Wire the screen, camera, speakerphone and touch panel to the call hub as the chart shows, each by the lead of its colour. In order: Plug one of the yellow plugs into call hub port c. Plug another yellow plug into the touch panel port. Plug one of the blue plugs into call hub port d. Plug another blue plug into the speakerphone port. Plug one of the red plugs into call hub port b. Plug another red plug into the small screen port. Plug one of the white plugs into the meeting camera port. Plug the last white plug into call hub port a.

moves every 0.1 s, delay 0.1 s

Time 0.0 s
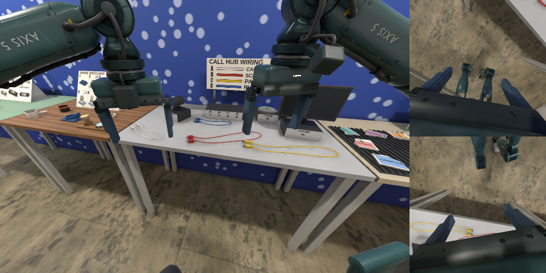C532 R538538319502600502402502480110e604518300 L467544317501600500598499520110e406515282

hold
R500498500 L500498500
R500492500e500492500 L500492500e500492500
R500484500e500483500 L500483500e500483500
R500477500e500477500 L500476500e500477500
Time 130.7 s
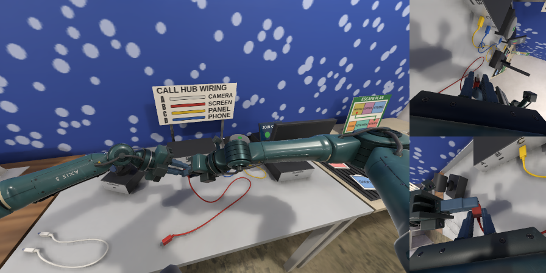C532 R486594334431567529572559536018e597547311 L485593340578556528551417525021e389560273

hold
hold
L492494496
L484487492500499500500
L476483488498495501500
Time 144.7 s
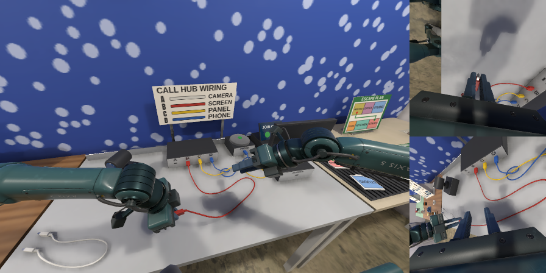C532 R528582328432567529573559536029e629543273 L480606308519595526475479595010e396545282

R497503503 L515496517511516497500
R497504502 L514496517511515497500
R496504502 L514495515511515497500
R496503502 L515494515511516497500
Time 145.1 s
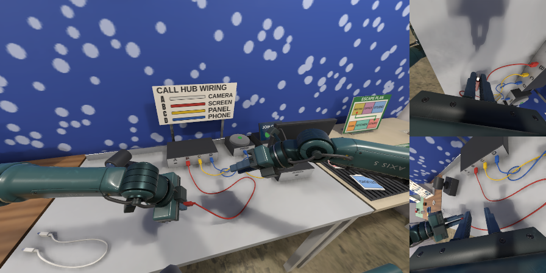C532 R527584329432567529573559536029e628543275 L487604314529589535496465594010e397545282

R497503502 L515494516510516497500e501498501
R497503501 L515494516510515497500
R497504501 L516494515510515497500
R496504501 L517494515511516497500
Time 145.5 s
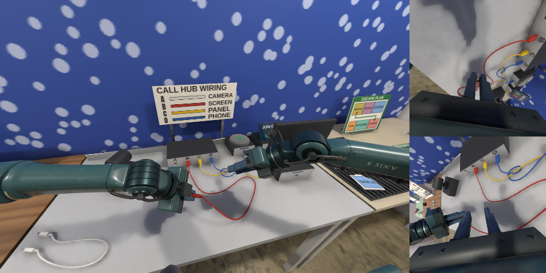C532 R525585329431567529572559536029e627543277 L493602321542582539515451586010e398545283

R496504502 L516494515511516497500
R497503502 L515494515510515497500
R497503501 L514494515510515497500
R497504502 L514493514511515497500
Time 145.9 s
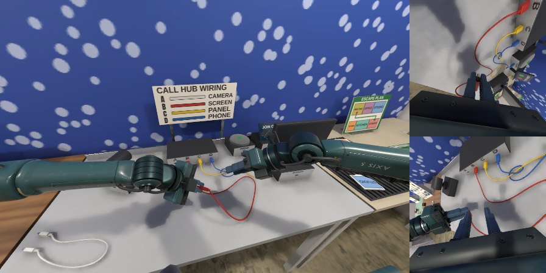C532 R524586330432567529573559536029e626543279 L500599327554574540531438572010e399546284

R497504502 L514494514511516497500
R497504502 L514494513510516498500
R496503502 L514493513510516498500e508492506
R496503502 L515494513510516497500
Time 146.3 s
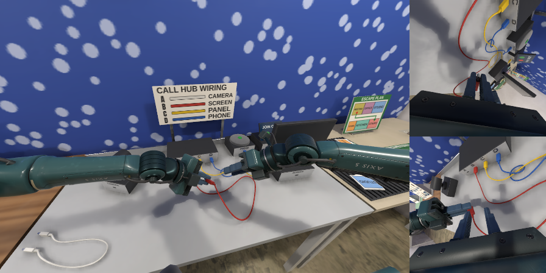C532 R523588331432567529573559536029e625544280 L506597333566566537544427553010e401546286

R497503501 L515495514510515497500
R498503501 L514495513510513497500
R498503501 L512495510508511498500
R498502501 L508497508506509498500
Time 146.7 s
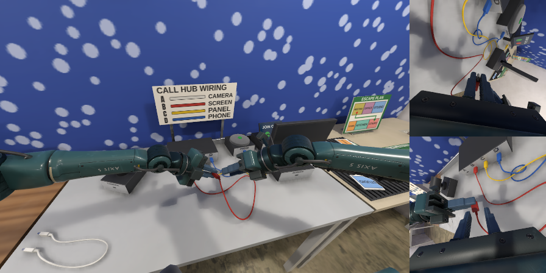C532 R521589332432567529573559536029e624544282 L512595338575558531549419532010e405545288

R498502500 L505498505504506499500
L503499502
L501499501501501500500
hold
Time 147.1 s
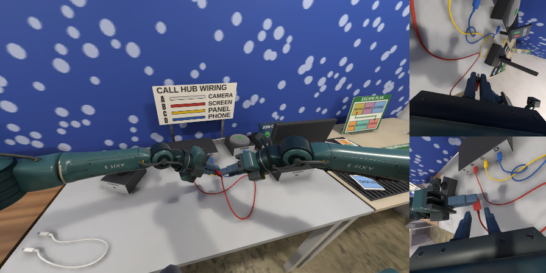C532 R521590332432567529573559536029e624544283 L514594340578556528550417525010e407549289

hold
R497502501
R495505502e496497507 Le500501500
R492508503
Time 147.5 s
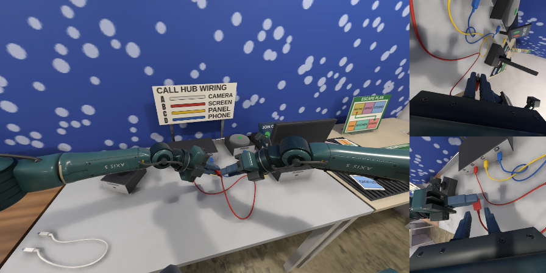C532 R520591332431567529572559536029e624544283 L513594340578556528550417525010e407550289

R490509504
R490509504
R492508503
R495506502
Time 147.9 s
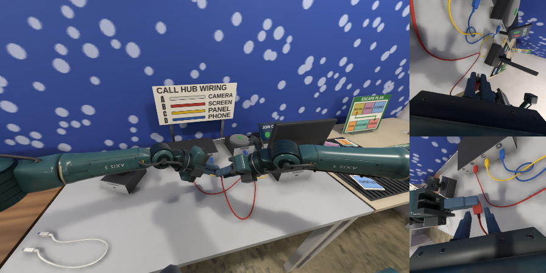C532 R516594333431567529572559536029e621544288 L513594340578556528550417525010e407550289

R496504502
hold
hold
hold
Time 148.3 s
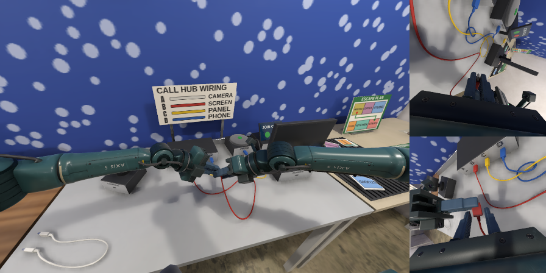C532 R515596334432567529573559536029e619545290 L513594340578556528550417525010e407550289

R500500500500499500470
R500500500
R500500500500500500500
hold
hold
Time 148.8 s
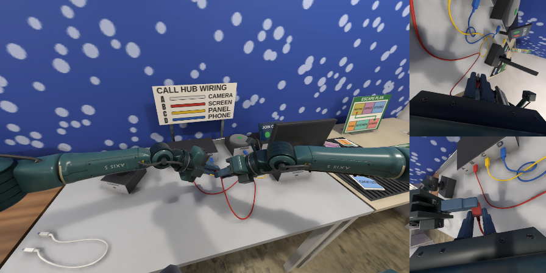C532 R515596334431567529572559536019e619545290 L513594340578556528550417525010e407550289

hold
L500501500500500500515
L500501500500500500511
hold
hold
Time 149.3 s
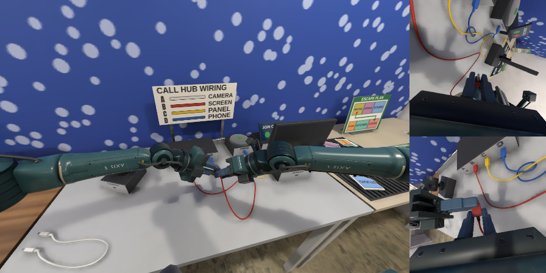C532 R515596334431567529572559536018e619545290 L513594340578556528550417524019e407550289

hold
hold
L493493497
L483487494e485488492
L470483490498498501500
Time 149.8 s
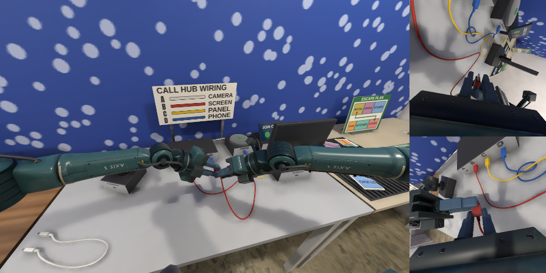C532 R515596334431567529572559536018e619545290 L512593339578556528550417524021e406550288

L461484486496495503500
L456490487493492505500
R502500500 L455499489490489507500
R512502500501501497500 L457505491489488507500
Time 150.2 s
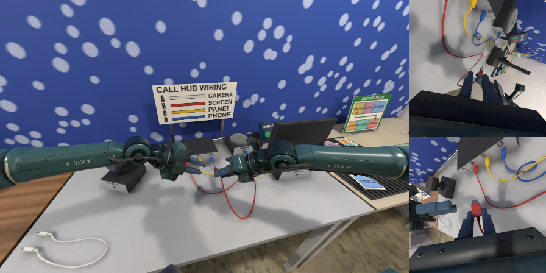C532 R515595334431567529572559536018e619544290 L497586335574560530552421532021e394541280

R524504500502503494500 L458507492489488507500
R538507500503505491500e516497475 L459508492489488508500
R549509500504506489500 L460507491489487508500
R555510500504506487500 L461507491489487508500
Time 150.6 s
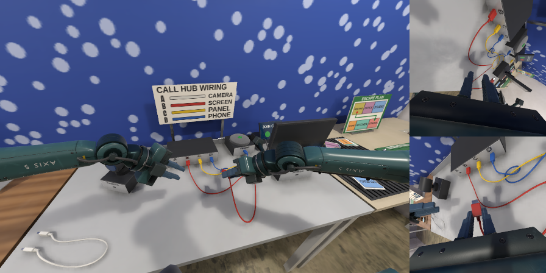C532 R524597334438571533578552535018e624545284 L480589331562572532551433553021e386536272

R556510500504506487500 L460508491488487507500
R556508500504506487500 L460507492489488507500
R556508499504506487500 L459507491489488508500
R556509499504506486500e509504463 L460507491489488508500e492492485
